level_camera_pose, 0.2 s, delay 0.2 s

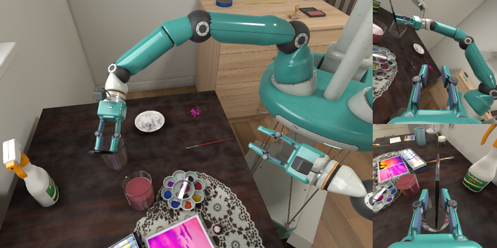R -223 528 420, -7 47 -88, -100 0 8, 30. L 180 421 359, -68 14 72, 45 -70 56, 32. Camera 640, 1 72 70, 100 -1 0
R444632355493547412400500508030 L545605340432514572545430556032

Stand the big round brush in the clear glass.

R444631356 L545605340432514572544430556032
